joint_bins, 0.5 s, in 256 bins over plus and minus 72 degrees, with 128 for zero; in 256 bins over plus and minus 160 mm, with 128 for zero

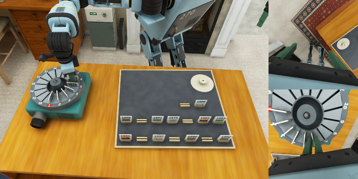R joints 108 133 -89 101 -87 87 -107, 91 -705 125, -1 0 -100, -96 27 1, 10. L joints 125 37 -75 113 108 -106 81, 407 145 284, 0 0 -100, 0 -100 0, 110. Torso joints 437. Base. Camera 736 -804 818, -50 34 -80, 56 83 0

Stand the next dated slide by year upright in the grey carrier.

124 127 144 131 133 140 135 23 128 128 128 128 128 128 128 255 127 128 128 128
